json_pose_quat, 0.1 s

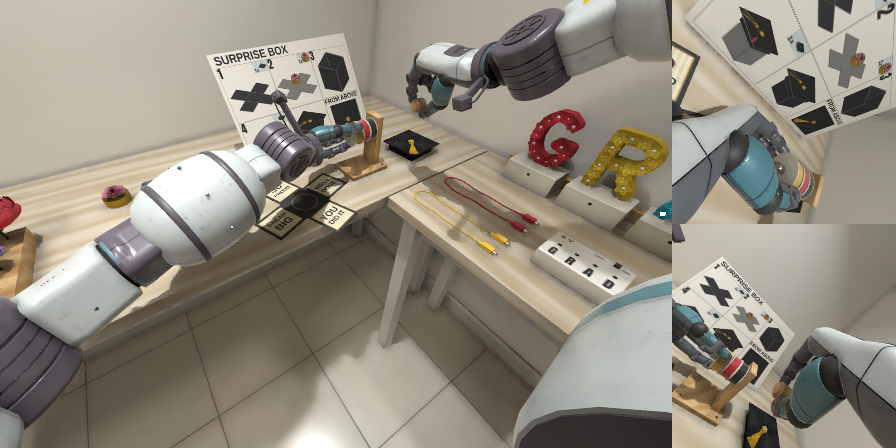R 618 -589 202, 46 -30 -84, 86 -8 50, 9, tips 24 38 153, 25 79 155, 9 56 78. L 743 -495 109, -7 -100 0, -70 5 71, 47, tips 22 -21 153, 30 -89 155, 6 -88 155. Camera 242 -52 435, 57 -46 -69, -63 -78 0
{"right": {"position": [0.618, -0.589, 0.202], "rotation": [0.275, 0.730, 0.621, 0.078], "gripper": 0.009, "thumb": [0.024, 0.038, 0.153], "index": [0.025, 0.079, 0.155], "middle": [0.009, 0.056, 0.078]}, "left": {"position": [0.743, -0.495, 0.109], "rotation": [0.664, 0.644, -0.290, 0.245], "gripper": 0.047, "thumb": [0.022, -0.021, 0.153], "index": [0.030, -0.089, 0.155], "middle": [0.006, -0.088, 0.155]}}

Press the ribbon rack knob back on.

{"right": {"gripper": 0.000, "thumb": [0.027, 0.065, 0.144], "index": [0.028, 0.053, 0.145]}, "left": {"position": [0.742, -0.496, 0.109], "rotation": [0.663, 0.644, -0.291, 0.245], "gripper": 0.032, "thumb": [0.022, -0.040, 0.150], "index": [0.029, -0.076, 0.152], "middle": [0.006, -0.080, 0.153]}}
